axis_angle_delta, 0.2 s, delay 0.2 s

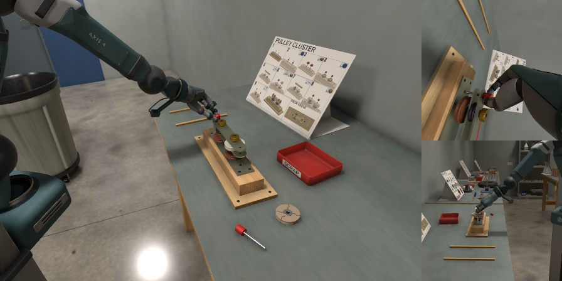R 444 -432 126, -3 -70 -71, 100 -7 3, 4, tips 16 33 124, 16 59 125, 7 45 63. Base. Camera -323 -593 505, 84 20 -51, 19 -98 -7

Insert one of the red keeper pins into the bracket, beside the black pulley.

position: 0.0 0.0 0.2; rotation: 0.86 -0.27 0.44 0.1; gripper: 0.0; thumb: 0.3 1.0 -0.3; index: 0.1 -1.0 -0.3; middle: 0.0 -0.1 0.0
